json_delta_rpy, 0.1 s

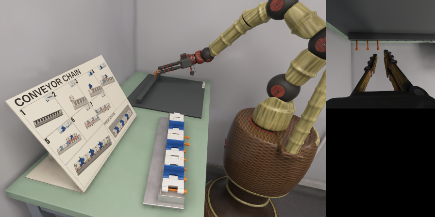R 653 -163 105, 90 21 -39, -23 97 -1, 22. Camera 310 915 485, 24 -83 -51, -95 -32 6

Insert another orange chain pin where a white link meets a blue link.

{"arm": {"position": {"x": 4.8, "y": -2.0, "z": -4.9}, "rotation": {"roll": 0.2, "pitch": -0.3, "yaw": -0.7}}}
